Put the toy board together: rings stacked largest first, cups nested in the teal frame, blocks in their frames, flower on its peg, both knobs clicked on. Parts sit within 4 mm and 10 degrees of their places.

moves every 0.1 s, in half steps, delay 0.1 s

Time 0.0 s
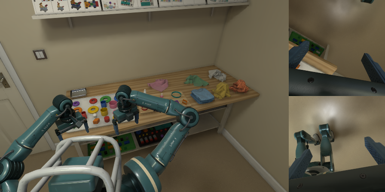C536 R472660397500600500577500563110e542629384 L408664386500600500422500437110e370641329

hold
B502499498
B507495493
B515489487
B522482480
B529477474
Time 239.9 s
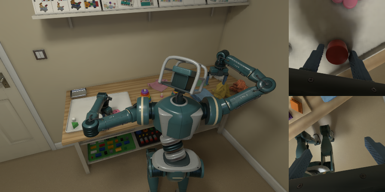C536 R621660502500600500600500499110e666629447 L420725480500600501581500441051e421667405

L500500500500500500496
L500500500500500500496
L500500500500500500496
L500500500500500500496
L500500500500500500496
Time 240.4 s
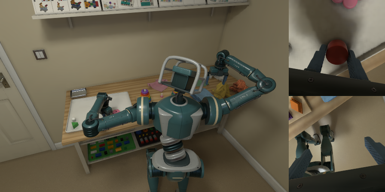C536 R621660502500600500600500499110e666629447 L420725480500600501581500441041e421667405

L500500500500500500496
hold
L500500500500500500496
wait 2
L500490500
L500478500
L502466499
L503456501
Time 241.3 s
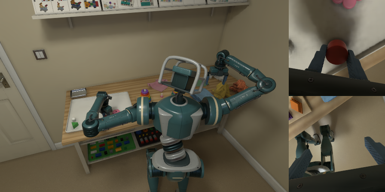C536 R621660502500600500600500499110e666629447 L420721480500600501581501441041e421667405

L510444506e493506511
L521440513
L543452526500502500500
L564472535498504501500
L576486542498506501500
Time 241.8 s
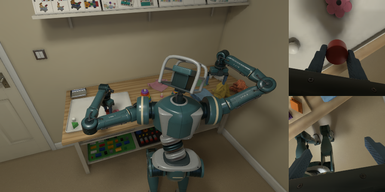C536 R621660502500600500600500499110e666629447 L429708486499600501580501440041e417667413

L582496543499506498500
L581498546501504497500
L581498546502504499500
L580500544500506500500
L581502541
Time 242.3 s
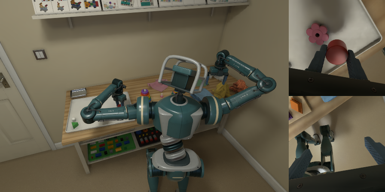C536 R621660502500600500600500499110e666629447 L450707498499600500577501437041e410668436

L582500536499504498500
L581498533502504499500
L585496532502504499500
L587496531500504500500
Re499500498 L586494527e535506611
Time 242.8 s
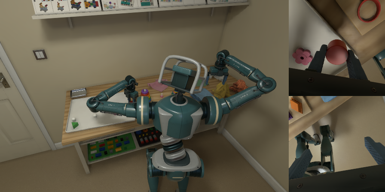C536 R621660502500600500600500499110e666629447 L472707507499600500575501434041e413673467

L585496521500502500500
L581500516502504499500
L571508515
L550522511
L529534507
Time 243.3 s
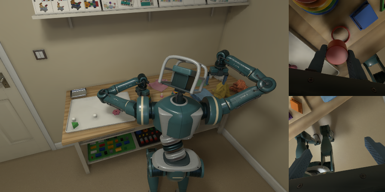C536 R621660502500600500600500499110e666629447 L492708512499600501574501432041e423674490

L511536503
L502530503
L498526501
L500522500
L500514500
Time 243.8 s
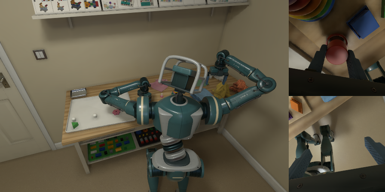C536 R621660502500600500600500499110e666629447 L493716512500600501574501432041e423678490

hold
hold
hold
L500504500
L499510503
L499514503
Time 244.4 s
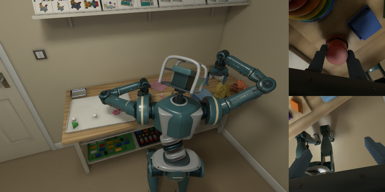C536 R621660502500600500600500499110e666629447 L493718513500600501574501432041e423678489

L498514501
L500512500
L500510500
L500512500
L500512500
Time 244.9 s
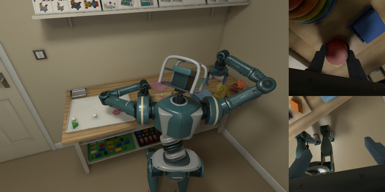C536 R621660502500600500600500499110e666629447 L493721513500600501574501432041e423680489

hold
hold
L501502502500500500514
hold
hold
hold
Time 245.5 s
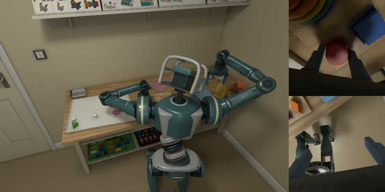C536 R621660502500600500600500499110e666629447 L493722513500600501574501432055e423680489

hold
L500490500
L500478500
L498466501
L497456502
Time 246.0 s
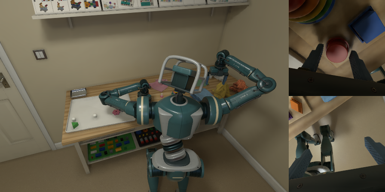C536 R621660502500600500600500499110e666629447 L493718513500600501574501432055e423679489

L499450503
L503454501e506474510
L502472499
L500490500
hold
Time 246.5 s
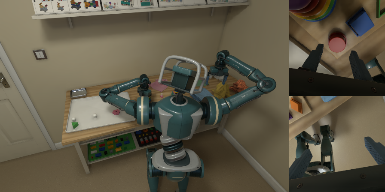C536 R621660502500600500600500499110e666629447 L493709513500600501574501432055e424674491

L500500500
L499500498500500500504
L491500496
L480498493
L466498489500498500497
L454498487
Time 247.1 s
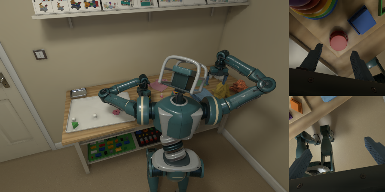C536 R621660502500600500600500499110e666629447 L490709512500600501574501432058e421674486

L440496483498496501500
L430494482498494501500
L421492483500494500500
L416492481500496500500
L412494479500496500500
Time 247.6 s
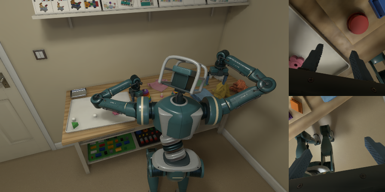C536 R621660502500600500600500499110e666629447 L472707508500600501577500436056e412672464

L409496478500494500500
L411496477500494500500
L413494476500496500500
L414496470499496503500
L414498466499494503500
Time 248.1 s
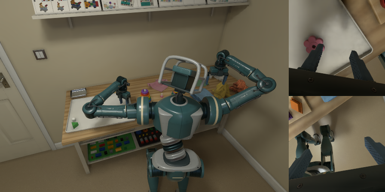C536 R621660502500600500600500499110e666629447 L448706501501600501579500439056e410668436

L417498467500494500500e514496423
L417498471500496500500
L414498470500496500500
L412498470
L411500468501496502500
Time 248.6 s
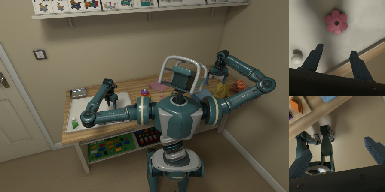C536 R621660502500600500600500499110e666629447 L426705492501600500582500443056e414667418

L414504466499496503500
L413502464498494501500
L413498464e514484472
L411498465501496502500
L412500470501496502500
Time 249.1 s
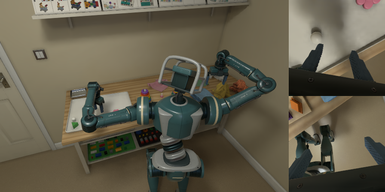C536 R621660502500600500600500499110e666628447 L402706482500600500584500446056e418663410

L415500468500496500500
L417498467498496501500
L415498468499496503500e497504506
L415500472501496502500
L419508470500496500500
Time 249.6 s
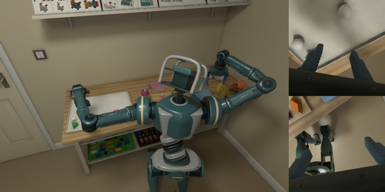C536 R621661502500600500600500499110e666629447 L379705474500600501586500449056e418663411

L424514467498496501500
L437520474
L453524483
L467524491
L478520494
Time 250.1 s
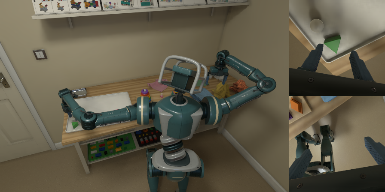C536 R621660502500600500600500499110e666629447 L363710467500600500587500451056e416663415

L489512497
hold
hold
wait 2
L500508500
L498516501
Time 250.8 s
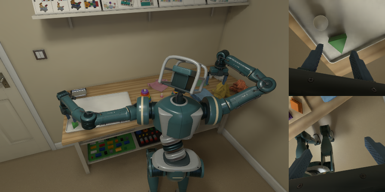C536 R621660502500600500600500499110e666629447 L361713466500600500587500451056e416664416

L497524502e500512500
L498528504
L498532501
L498532501
L501526502
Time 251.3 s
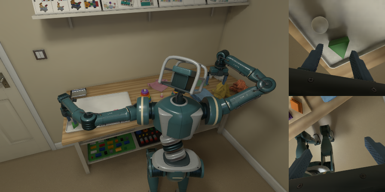C536 R621660502500600500600500499110e666629447 L360720466500600500587500451056e415666416

L500522504
L501516502
L500514500
hold
hold
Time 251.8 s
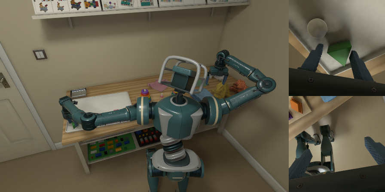C536 R621660502500600500600500499110e666629447 L360724467500600500587500451056e415666416

hold
L502500499500500500496
hold
L500500500500500500496
L498500501500500500496
hold
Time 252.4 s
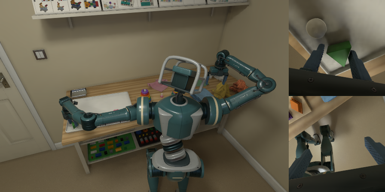C536 R621660502500600500600500499110e666629447 L360724467500600500587500451048e415666416

L500500500500500500496
hold
L500500500500500500496
hold
L500500500500500500496
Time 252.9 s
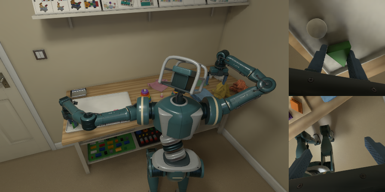C536 R621660502500600500600500499110e666629447 L360724467500600500587500451041e415666416

hold
L500500500500500500496
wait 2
L502492499
L502480499
L502466499
L503456501
L510444506e502496496
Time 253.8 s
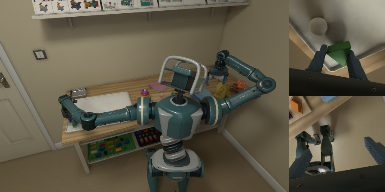C536 R621660502500600500600500499110e666629447 L361718467500600500587500451041e416665416

L523440512
L549452521500506500500
L570470527500512500500
L583484529500514500500
L587494529501512497500e511504478
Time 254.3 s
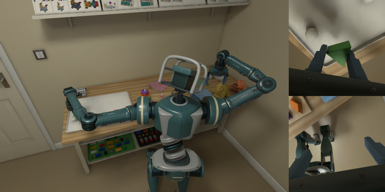C536 R621660502500600500600500499110e666629447 L374707472499600500583501445041e418663412

L590500529501512497500
L590500529499512498500
L588500530500512500500
L583502533502512499500e498506504
L583504533501512497500
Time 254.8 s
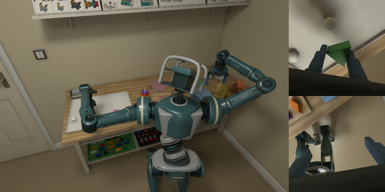C536 R621660502500600500600500499110e666629447 L398707481499600500577501436041e419664409

L588504533499512498500
L587502531499512498500
L587500531502512499500e488508527
L584500531502514499500
L582502532500514500500
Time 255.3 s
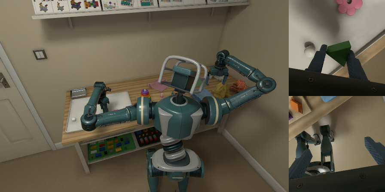C536 R621660502500600500600500499110e666629447 L421708489499600501569501427041e416665415

L582502532499512498500
L584502531499512498500
L586498530500512500500
L588498530500512500500
L587498531501512497500
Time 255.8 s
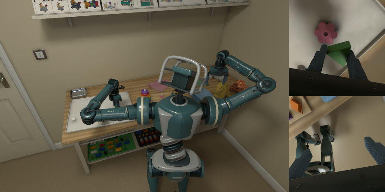C536 R621660502500600500600500499110e666629447 L443708498499600500560501420041e411667432

L586500530501512497500
L582500527500512500500
L582502527500514500500
L584500526500514500500e514518605
L585498525500514500500
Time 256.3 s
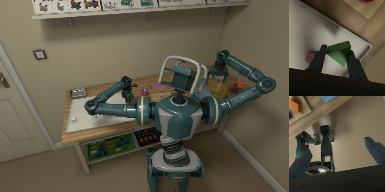C536 R621660502500600500600500499110e666629447 L465708506500600500550501414041e411672459

L587498524500512500500e531510611
L588498526499510498500
L588494526501512497500
L589494523501512497500e554492596
L589496523502512499500e558476587
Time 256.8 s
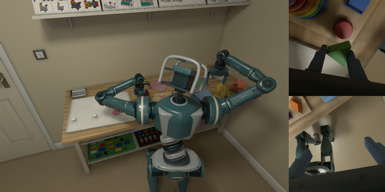C536 R621660502500600500600500499110e666629447 L489707513500600500540500408041e422674488

Re503498501 L586496522500512500500e562470577
L588496521500514500500
L590496520500514500500e572468567
L588496521502512499500
L585496523502512499500
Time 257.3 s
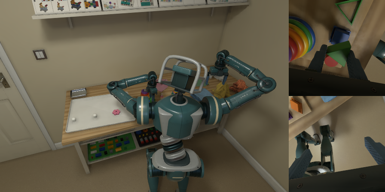C536 R621661502500600500600500499110e666629447 L513706519499600500529501404041e440666507

L579500522501512497500e573490544
L571506520499512498500
L550518511
L528532505
L510534501502500499500
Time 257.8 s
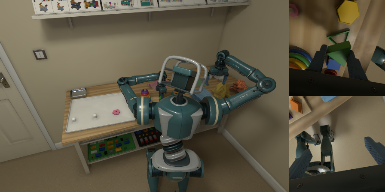C536 R621660502500600500600500499110e666629447 L528709523500600500522500402041e455666516

L500530500
L497528499
L498524501
L500514500
hold
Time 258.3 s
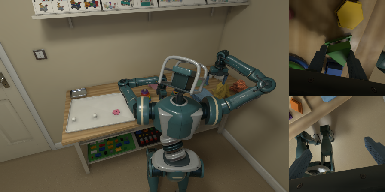C536 R621660502500600500600500499110e666629447 L528716523500600500522500402041e454670516

hold
L499504498
L499510498
L499514498
L499514498
L499514498
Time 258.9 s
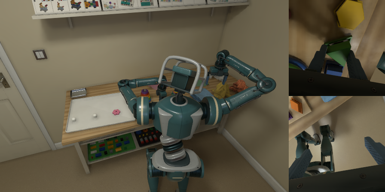C536 R621660502500600500600500499110e666629447 L528718523500600501522501402041e454671516

L499514498
L499512498
L499510498
L500506500
hold
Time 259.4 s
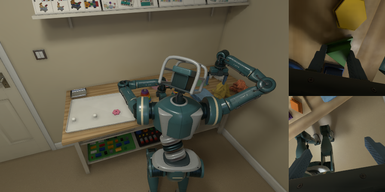C536 R621660502500600500600500499110e666629447 L528721522500600501522501402041e454673515

hold
hold
L500500500500500500514
hold
hold
hold
